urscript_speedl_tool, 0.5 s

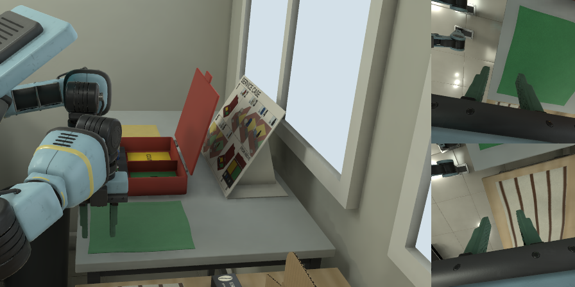R -197 564 943, 0 100 -1, 98 0 21, 43. L -282 564 1180, 0 100 0, 98 0 21, 44. Base. Camera 1533, 3 36 93, 100 -7 0

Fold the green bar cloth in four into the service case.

speedl(in_tool([0.119, 0.082, 0.022, -0.01, 0.00, 0.02]), a=5) # right
rq_move(154) # right
speedl(in_tool([0.081, 0.112, 0.028, 0.01, 0.00, 0.02]), a=5) # left
rq_move(152) # left
set_base([0.000, 0.000, 0.000])
